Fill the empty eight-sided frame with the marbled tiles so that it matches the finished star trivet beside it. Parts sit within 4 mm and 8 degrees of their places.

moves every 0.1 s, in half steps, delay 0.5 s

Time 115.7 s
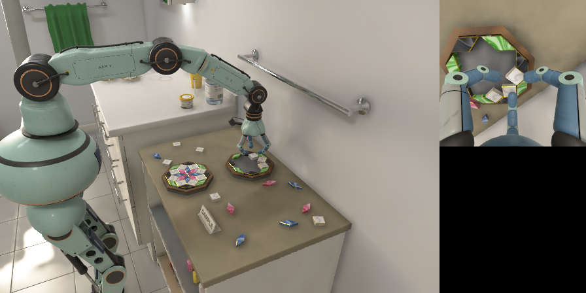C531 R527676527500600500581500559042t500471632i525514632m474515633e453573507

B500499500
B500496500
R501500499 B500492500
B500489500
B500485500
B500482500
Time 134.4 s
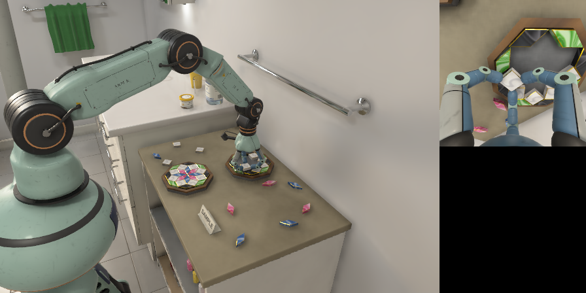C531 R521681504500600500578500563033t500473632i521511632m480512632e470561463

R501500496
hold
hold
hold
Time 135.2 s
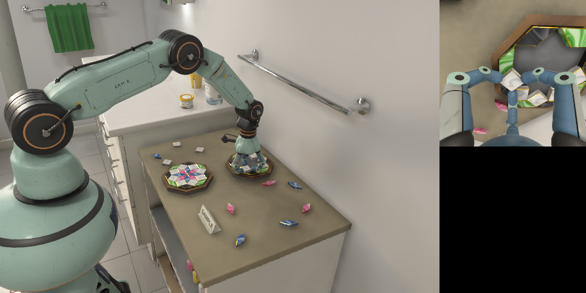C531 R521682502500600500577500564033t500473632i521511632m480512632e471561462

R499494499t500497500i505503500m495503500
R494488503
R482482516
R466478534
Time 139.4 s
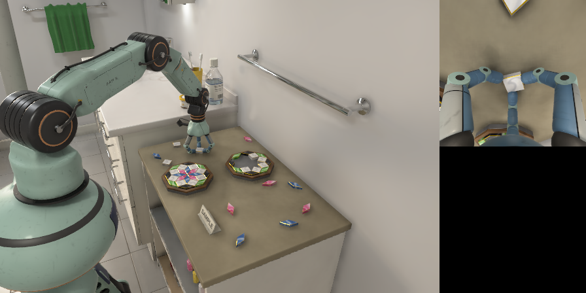C531 R473687546500600500581500558033t500474632i521512632m479512632e444567488

R529466486500504500500
R550468475499506501500
R575478465499510501500
R596490460499514499500
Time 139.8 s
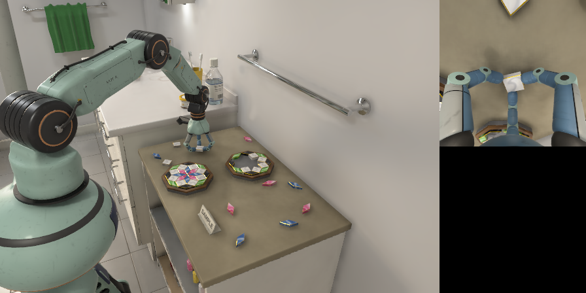C531 R474684546500600500581500558033t500474632i521512632m479512632e444564487

R607498459499514499500
R607500462500514500500
R601502459500514500500
R593502460500512500500
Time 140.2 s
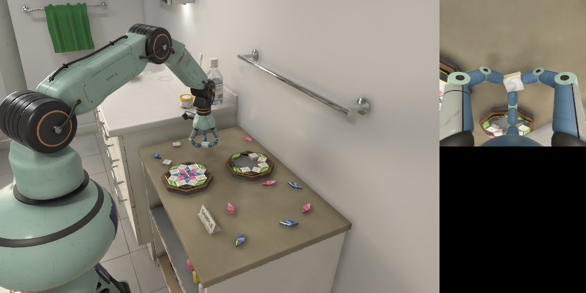C531 R484677541500600500584500554033t500474632i521512632m479512632e449561483

R571506470501510499500
R550512478500506497500
R524510489
R508506497
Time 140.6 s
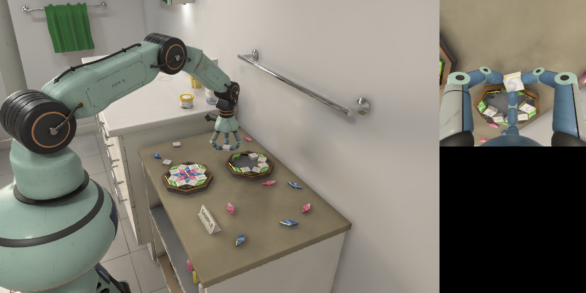C531 R508677532499600500589501545033t500474632i521512632m479512632e460568476

hold
R500502500
hold
hold
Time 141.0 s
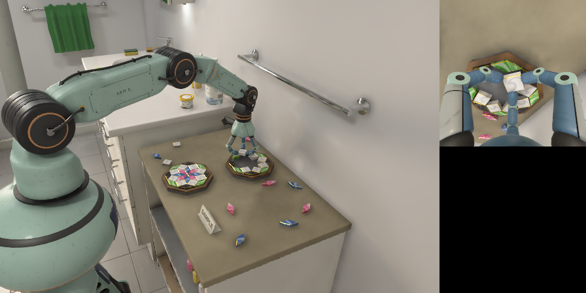C531 R519679527500600500592500540033t500474632i521512632m479512632e465575473

R499502499
R497504500
R499506501i494495497m506495497
R500508500
R500510497
R500508497
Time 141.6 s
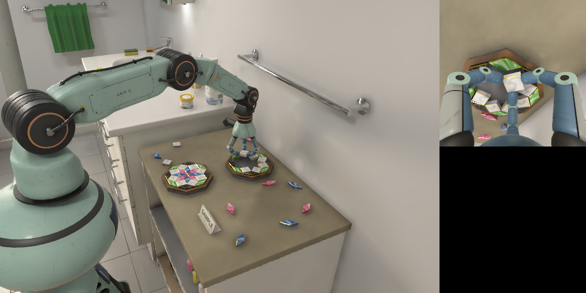C531 R519680527500600500591500540033t500474632i521512632m479512632e465576473

R500504503
R499500507
R499500507
R499500507
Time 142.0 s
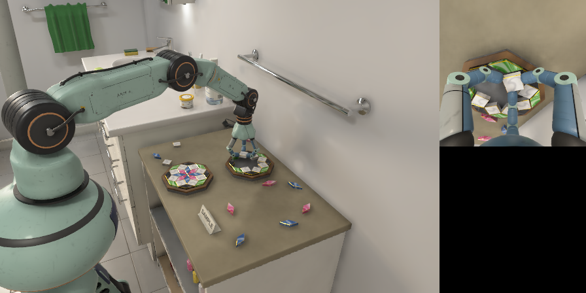C531 R519681526500600500591500540033t500474632i521511632m479511632e465577473

R500500506
hold
hold
hold
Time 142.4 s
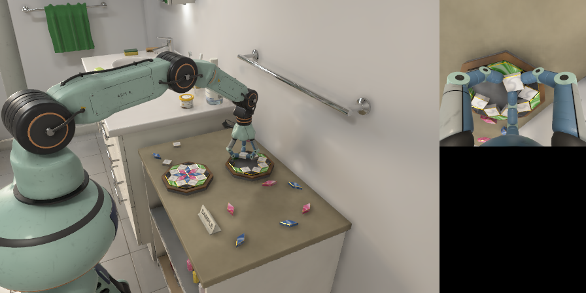C531 R519682527500600500591500540033t500474632i521511632m479511632e465578473

hold
hold
R499500501
hold
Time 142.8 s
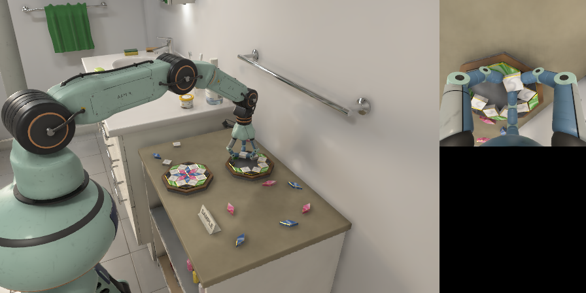C531 R519682528500600500591500540033t500474632i520511632m479511632e465579473

hold
R499498501t500502499i497498498m503498498
Rt500499500i500499500m501500500
R499498501t500498500i502501500m498501500
R500498500t500495500i504502500m496502500
R497494500t500497500
R493488499500498500500i504503500m497502500
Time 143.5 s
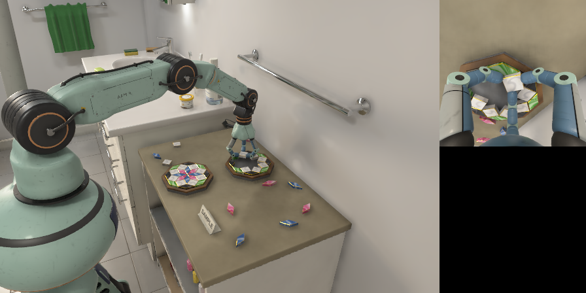C531 R519682528500600500591500540033t500474632i520511632m479511632e465579473

R477484498500490500500
R456480498500480500500t500500501
R426480495500468500500m499501500
R402480495499458501500
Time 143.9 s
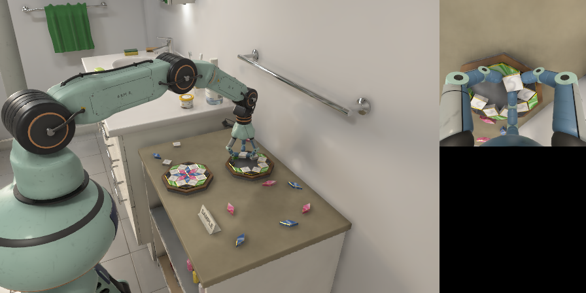C531 R519681528500600500591500540038t500471632i523512632m476513632e465578473

R389488494499450501500
R381498495499446501500
R376504494499446501500
R375508492499446501500
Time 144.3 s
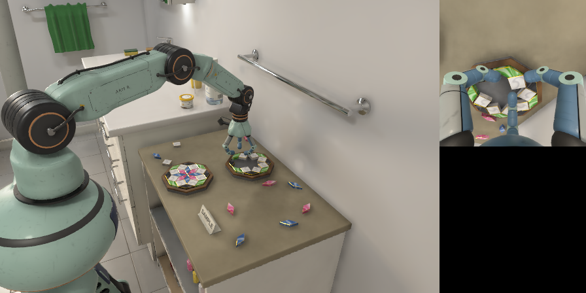C531 R512677528501600500586499550043t500470632i526515632m474514633e461565474

R376506488499446501500
R378504486500444503500
R385510487500446503500
R399520490499454501500
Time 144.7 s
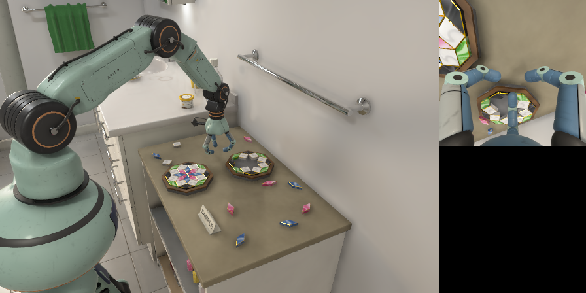C531 R486676527501600500561500579044t500470633i526515632m474515633e450549477

R419526491500464500500
R446528494500476500500
R471520496499486501500
R489512498
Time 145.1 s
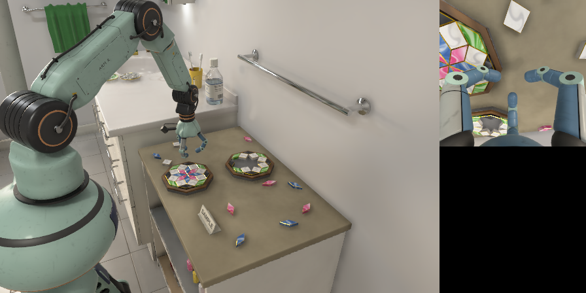C531 R459677524500600500523500597044t500470633i526515632m474515633e438541481

R500506500501500501500
hold
R500502500
hold
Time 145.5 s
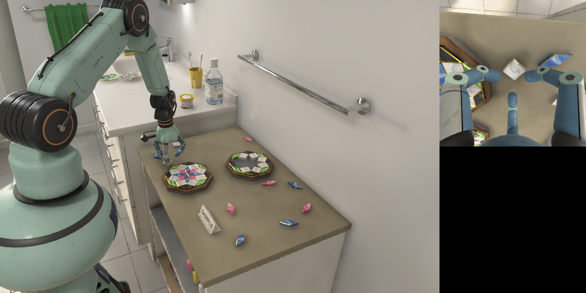C531 R444683522501600500498500600044t500470633i526515632m474515633e432543485

R500500500
hold
hold
R500506500
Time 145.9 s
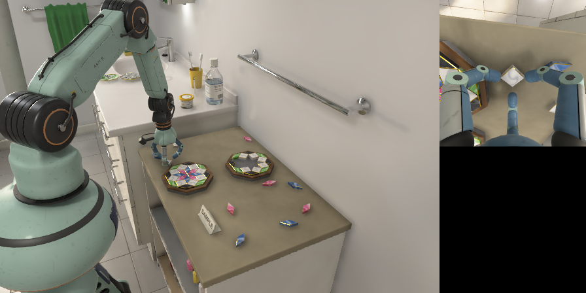C531 R443684522500600500497500600044t500470633i526515632m474515633e432543485

R500512500
R500514500500502500500
R500512500
R500510500
R500506500
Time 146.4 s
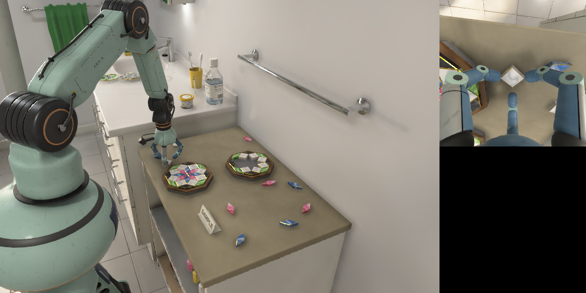C531 R443684522500600500497500600044t500470633i526515632m474515633e432544485

hold
hold
Rt500506500i496498500m504498500
hold
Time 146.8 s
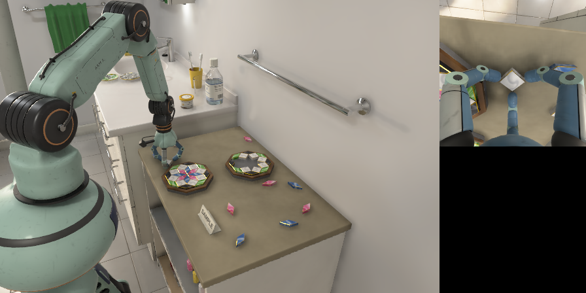C531 R443687522500600500498500600044t500470633i526515632m474515633e433546486

Rt500505500i496498500m504498500
Rt500504500i496498500m504498500
Rt500498500i496498500m500500499
Rt500499499i499499499m501499499
Rt500501498i497498498m505497497
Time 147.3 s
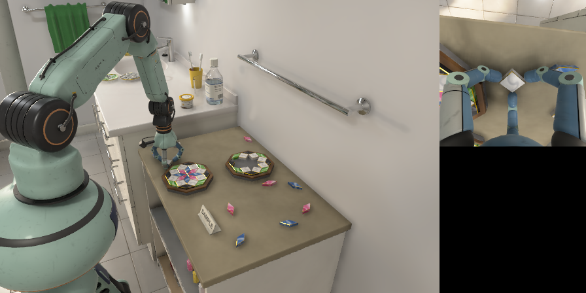C531 R443687522500600500498500600037t500474633i523514632m476514633e433546486

Rt500504498i496497497m507496497
hold
Ri495498498
hold
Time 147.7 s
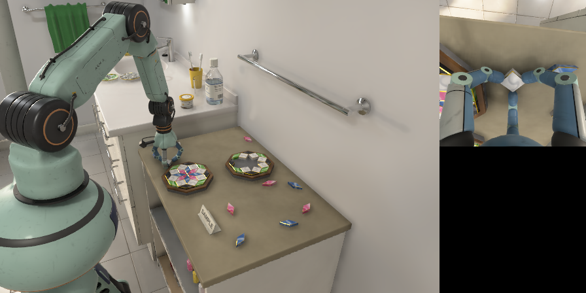C531 R443687522500600500498500600035t500474633i521512633m477513633e433546486

hold
R500494500
R503484500
R501474499
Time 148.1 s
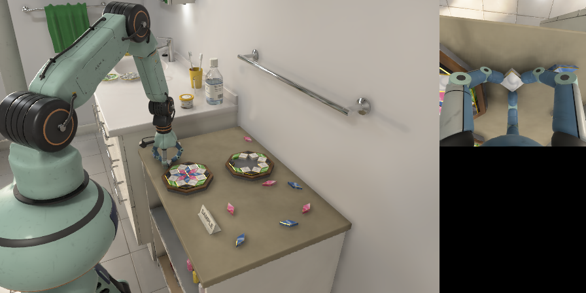C531 R443687522500600500498500600033t500475632i521511632m478512632e433546486

R503468497
R515464498
R532464497500502500500
R559472491499504501500
R584480487500504500500
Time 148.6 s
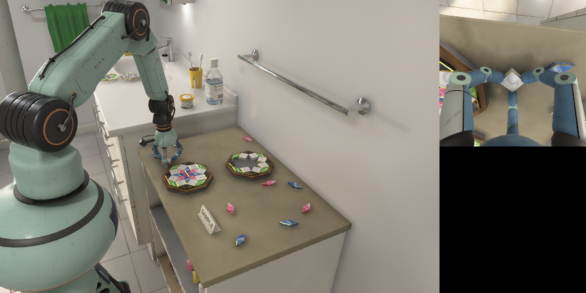C531 R443684522500600500498500600033t500475632i521511632m478512632e432543485

R607490486500506500500
R620498487499508499500
R622502484499506499500
R622504481500506500500t500505498i494497497
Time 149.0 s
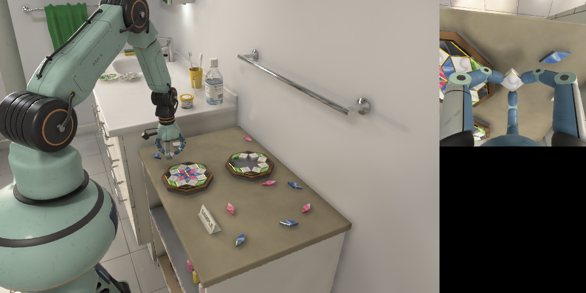C531 R451677521500600500500500600033t500475632i521511632m478512632e436539481

R621502480501508499500i493497496m506496497
R618500477500508497500i494497497m506497498
R609502480499506499500t500504498i494498497m505497498
R595508484500506500500i494497497m506496498
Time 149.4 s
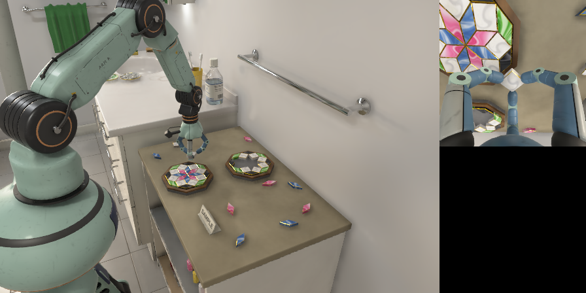C531 R476676518500600500504500600033t500475632i521511632m478512632e448542475

R576514488t500505497i493497496m507496496
R553516492500504497500i494497497m506496497
R528514499t500504498i495498498m505497498
R510508501
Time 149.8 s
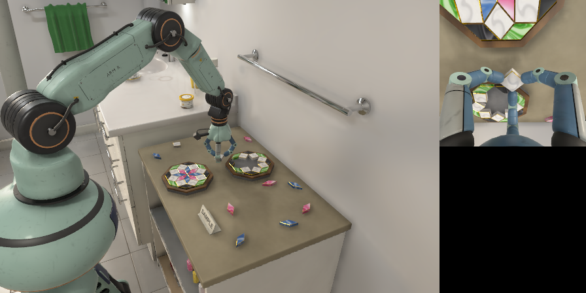C531 R501676513499600500510500600033t500475632i521512632m478512632e461551469

R501504501
hold
R499502501
hold
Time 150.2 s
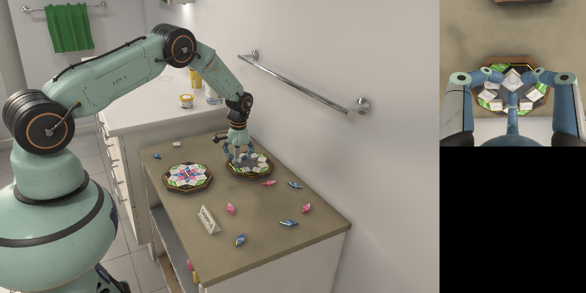C531 R514679512500600500513500599033t500475632i521512632m478512632e466559467

hold
hold
R501502499500498500500
R501504499
R501504499500498500500
